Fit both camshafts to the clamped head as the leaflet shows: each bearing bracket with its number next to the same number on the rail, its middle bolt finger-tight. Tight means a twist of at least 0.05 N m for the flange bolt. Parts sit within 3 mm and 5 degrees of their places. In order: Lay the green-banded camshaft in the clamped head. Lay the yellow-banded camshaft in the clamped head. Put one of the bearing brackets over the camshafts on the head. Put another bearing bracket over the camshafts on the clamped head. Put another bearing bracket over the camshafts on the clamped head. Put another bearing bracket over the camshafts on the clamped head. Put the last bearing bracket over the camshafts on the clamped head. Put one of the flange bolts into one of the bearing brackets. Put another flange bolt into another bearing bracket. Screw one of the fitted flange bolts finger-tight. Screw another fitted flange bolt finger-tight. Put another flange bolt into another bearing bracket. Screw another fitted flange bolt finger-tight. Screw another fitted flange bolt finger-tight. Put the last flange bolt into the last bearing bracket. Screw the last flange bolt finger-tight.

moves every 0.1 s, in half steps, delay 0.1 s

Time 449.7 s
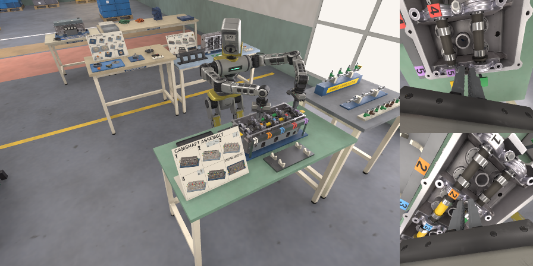C538 R590710553499600501408499540009e528662590 L661711590500600500512500599009e669647660

R504500500499618498500 L500502500501618502500e503510501
R504500500500618500500 L500500500501616502500
R506500499500618500500 L500500500500616500500
R506500499497618499500 L500500500500616500500
R506500499497618499500 L500500500500616500500
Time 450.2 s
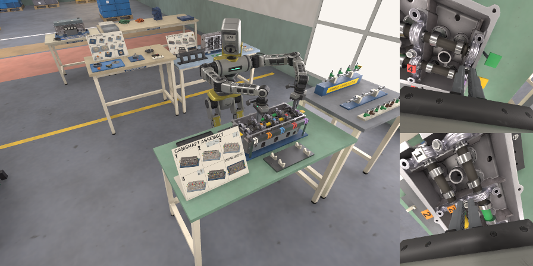C538 R589711553499600501494499600009e528662590 L661711589500600500594500535009e670650661

R506500498497618499500 L500500500500616500500
R507500497497618499500 L501498502500618500500e503502501
R506500498497618499500 L500498500500618500500
R505500496497618497500 L500500500500616500500
R505500496497618497500 L500500500500616500500
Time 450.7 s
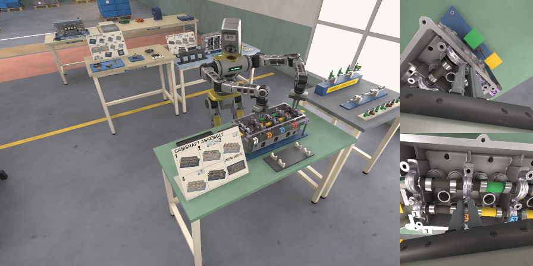C538 R590711554499600501585500552009e528662590 L661711589500600500574500433009e671652661

R504500494497618499500 L500500500500616500500
R504500494497618499500 L500500500500616500500
R504500494497618499500 L502500499502616499500e499500498
R502500495497618499500 L502500499502616499500e497498499
R502500495497618499500 L502498499500616500500
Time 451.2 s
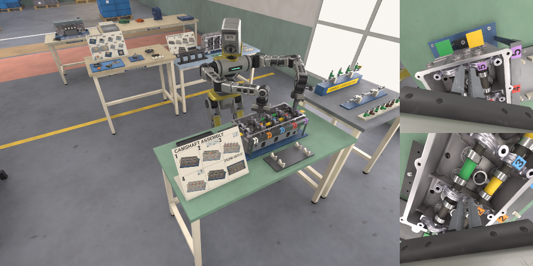C538 R590711554500600501586501448009e528662590 L661711590500600500475500403009e671653661

R500500496498618501500 L502498499500616500500
R500500496498618501500 L501498497500616500500
R500500496498618501500 L501498497500616500500
R498500496500616500500 L503498497500614500500
R498500496500580500500 L503498497500578500500
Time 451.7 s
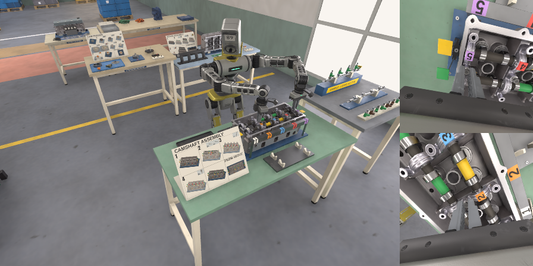C538 R590711553500600500494500400009e528662590 L661711590500600500403500477009e671656661

R499500498500534500500 L501498497497532499500
L501498497497508499500
hold
R499500498498502501531 L501498497500502500515
hold
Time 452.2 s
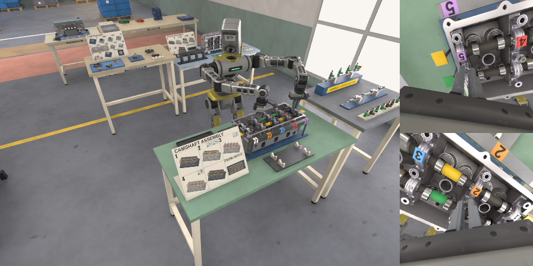C538 R590711553500600500470500405009e528662590 L661711590500600500400500501009e671656661

hold
L500500500
R500498500 L500498500
R498474501 L492472501500498500500e498480501
R493446503e494478501 L479442502e494466501
R466438521499486498500 L444446502500494500500
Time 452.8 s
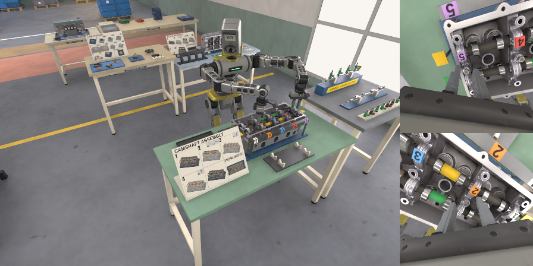C538 R590707553500600500470500405040e528659590 L660707589500600500400500501024e671652661

R431454542502468499500 L406478499500488500500
R407472553502458499500 L381496496500484500500
R398486557500454500500 L373502498500484500500
R396492557501454502500e379488506 L372504500500486500500
R395492556503454501500e385486516 L371504498500486500500
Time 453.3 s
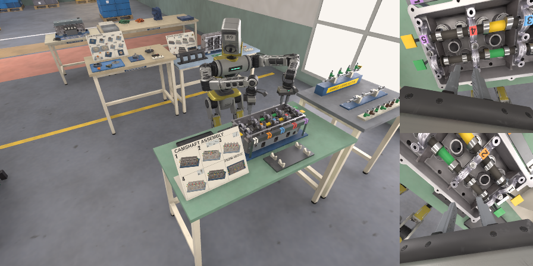C538 R569698565501600499501499400040e498657587 L632702589500600500401500489024e663649652

R396490557503454501500 L373502498501484502500e445486452
R395488560503456501500 L375502497501484502500e438484452
R397484564503456501500 L375504497500484500500
R397484565501454502500 L375508497500486500500
R401486559501456502500 L378518500499486503500
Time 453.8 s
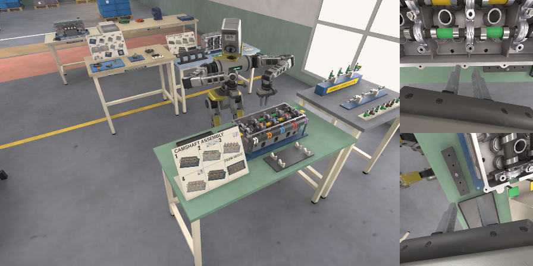C538 R541694581501600499542499409040e469657597 L598703588501600500403501475024e645646639

R406488551503460501500 L383532500499484503500
R428492540503468501500 L393550498500484500500
R451496527503476501500 L401566497500484500500
R475500517 L408580498498484501500
R492500506501496502500 L414586502498484501500
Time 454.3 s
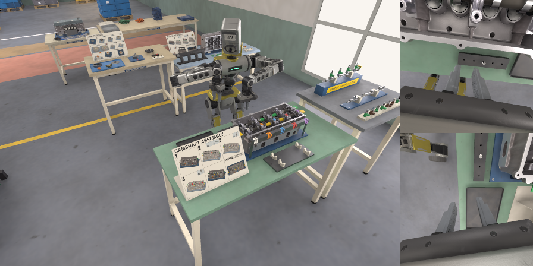C538 R522692592500600500567500425040e454660608 L568716588500600500408500461024e624654629

L425592504498488501500
L442596501498490501500
L466584497
L488562497
L499534498
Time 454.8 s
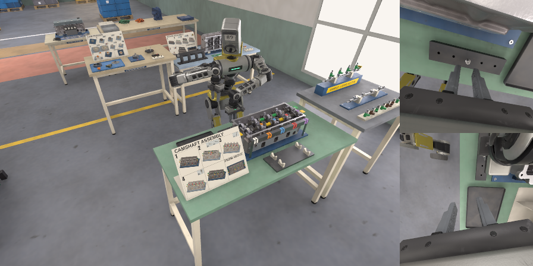C538 R521692592500600500567500426040e455660608 L552739588500600500412500453024e610667627

hold
hold
L500500500
hold
L500506500503500501500
L498512501
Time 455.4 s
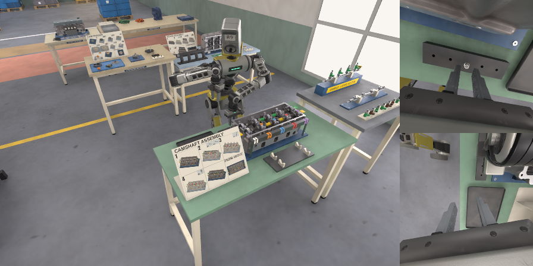C538 R521692592500600500567500426040e455660608 L552742588500600499412500453024e610668627

L498516501
L498518501
L500518500
L499518498
L499514498
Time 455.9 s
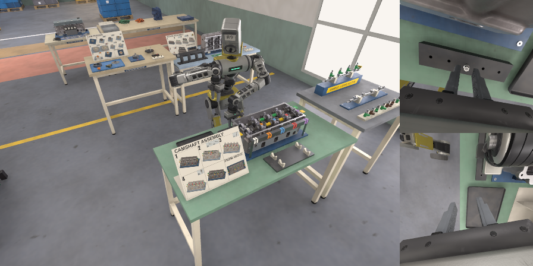C538 R521692592500600500567500426040e455660607 L552747588500600500412500453024e609671627

L499510498
hold
hold
hold
L502500499500500500476
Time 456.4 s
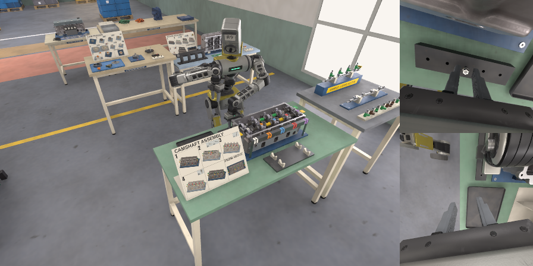C538 R521692592500600500567500426040e455660608 L551748588500600500412500453024e608672627

hold
hold
hold
L501492502e499488498
L502474504
L500456504
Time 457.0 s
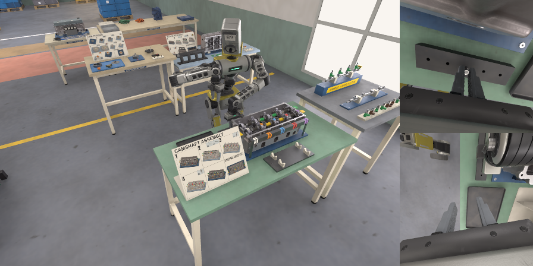C538 R521692592500600500567500426040e455660607 L552748588499600500412500453009e609671627

L501448502
L498438501
L498410496
L498384496
L502370495
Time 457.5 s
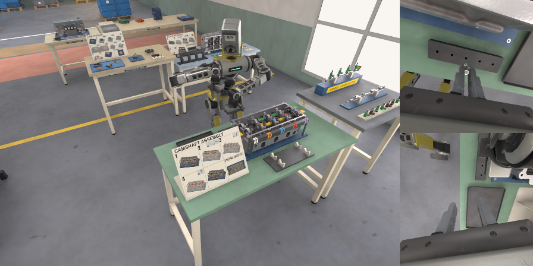C538 R521692592500600500567500426040e455660607 L552728588499600500412500453009e611658627

L511376491500492500500
L526404489500476500500
L533436490502458499500
L531464491502440499500
L527482493499428498500
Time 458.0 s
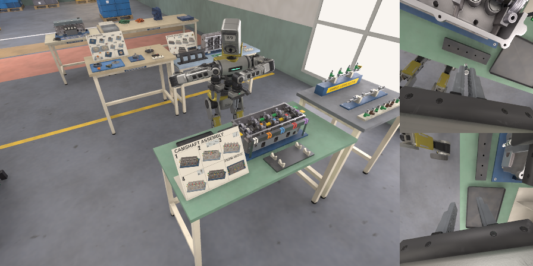C538 R521692592500600500567500426040e455660607 L557702586499600500425500434009e615646630

L525490492499424498500
L524492490500424500500e513482505
L528492488500424500500e513482505
L529494487500424500500e516486506
L532500488500424500500e516492506
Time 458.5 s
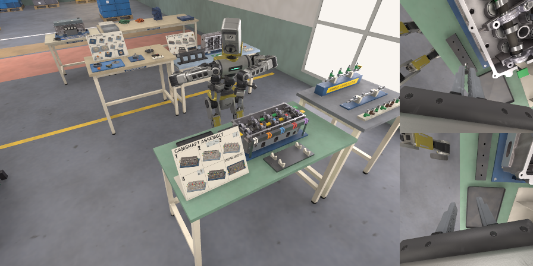C538 R521692592500600500567500426040e455659608 L564699583500600500486500401009e618642631

R500500500 L535500490500424500500
L537500489500424500500
L537500489500424500500
L537500491500422500500
L535500491500424500500
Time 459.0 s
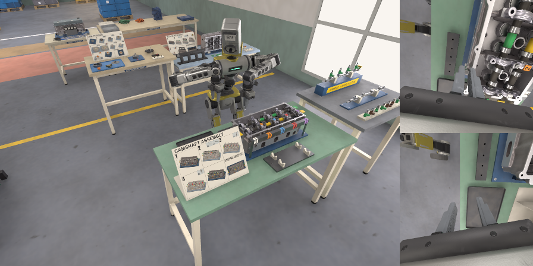C538 R521692592500600500567500426040e455660608 L574699580500600500555500417009e624640633

L535498490499424498500
L536498487499424498500
L536498487500422500500
L534500488500422500500e508488508
L533500486500424500500e505488507
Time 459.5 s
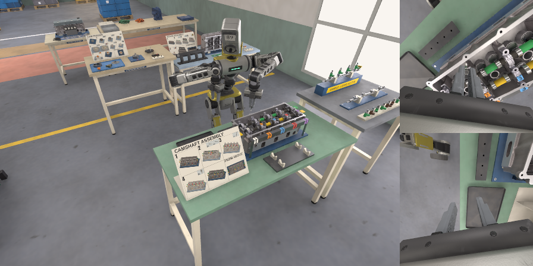C538 R521692592500600500567500426040e455660608 L583699577500600500597500475009e627637635

L533500486500424500500
L536500487500424500500
L537498489500424500500
L537498489500424500500
L536500487499424498500
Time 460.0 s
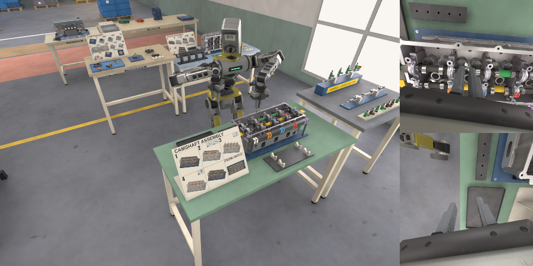C538 R521692592500600500567500426040e455660608 L593698574500600500589500545009e629636636

L534500488499424498500
L534498488500424500500
L536498487500424500500
L536500487500422500500
L534500488500422500500
